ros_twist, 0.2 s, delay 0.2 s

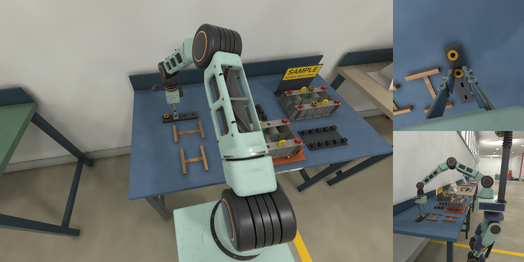R 623 112 42, 0 0 -100, 100 -2 0, 24. Base. Camera -8 121 728, 58 -12 -81, -20 -98 0

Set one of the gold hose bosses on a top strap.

twist: {linear: {x: -0.019, y: -0.017, z: 0.129}, angular: {x: 0.00, y: 0.00, z: 0.00}}
gripper: {position: 0.000}
cmd_vel: {linear: {x: 0.000, y: 0.000}, angular: {z: 0.00}}
